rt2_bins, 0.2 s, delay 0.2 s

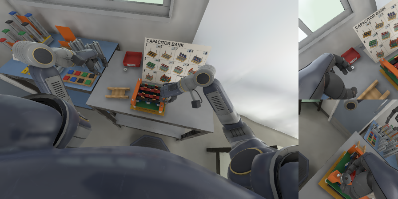R 349 -26 165, 2 -1 -100, -13 99 -1, 13, tips 15 27 124, 15 66 126, 6 45 63, -10 42 56, -22 41 51. L 402 322 280, 13 -17 -98, -98 10 -15, 40, tips 15 -19 124, 24 -74 126, 6 -74 126, -10 -40 66, -22 -39 59. Base. Head 12 63. Camera 95 14 660, 44 9 -89, 21 -98 0

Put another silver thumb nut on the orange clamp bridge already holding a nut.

0 128 129 128 129 128 129 255 128 128 128 128 128 128 128 128 128 128 128 128 128 128 128 128 128 128 128 128 128 148 128 128 128 128 128 128 128 128 128 128 128 128 128 128 128 128 128 128 128 128
